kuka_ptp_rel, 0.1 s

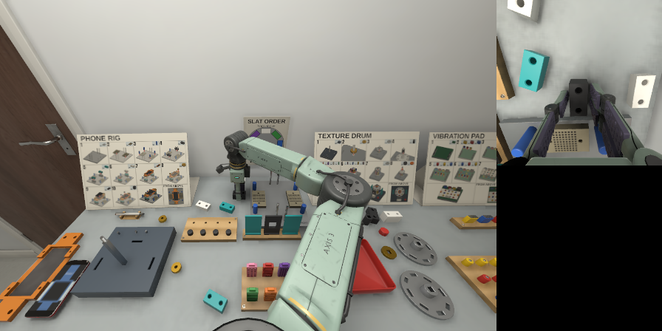R joints 42 96 -90 92 -84 90 -37, 773 40 26, 0 0 -100, 100 -6 0, 37. Torso joints 612. Base. Head 0 36. Camera 243 0 558, 81 0 -59, 0 -100 0

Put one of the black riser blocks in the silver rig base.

GRIP(18.7)
